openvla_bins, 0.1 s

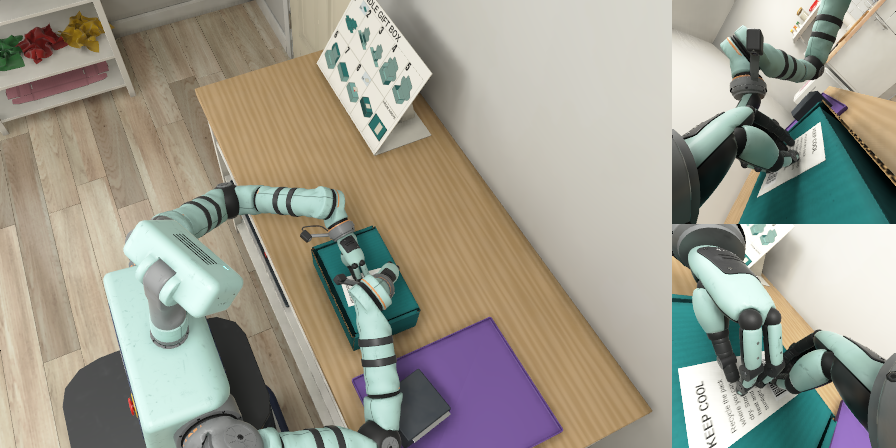R 109 137 1412, -8 35 93, 66 -68 32, 4, tips 14 31 104, 18 49 105, 4 47 104. L 57 138 1408, 27 84 47, -44 -33 84, 6, tips 13 -30 104, 18 -49 105, 4 -49 105. Base. Camera 2202, 1 -54 -84

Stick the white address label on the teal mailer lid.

131 127 129 128 128 128 0 128 133 126 128 125 127 129 126 127 125 130 127 128 128 128 50 128 128 128 128 128 128 128 128 128 128 128 128
